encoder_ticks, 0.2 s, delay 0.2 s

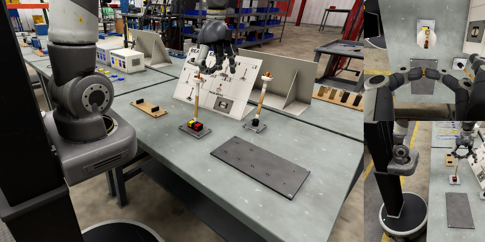R joints -12 3 -16 111 -21 77 -31, 514 -20 274, 0 0 -100, 100 10 0, 2, tips 0 -15 157, 30 100 174, 0 10 159, -30 100 173. Torso joints 710. Camera -52 -535 504, 56 66 -50, 77 -64 2
1907,2082,1870,3314,1814,2920,1697,2,0,-15,157,30,100,174,0,10,159,-30,100,173,710

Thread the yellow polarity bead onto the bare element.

1876,2081,1896,3319,1815,2916,1754,0,0,-13,156,30,100,174,0,7,157,-30,100,173,710
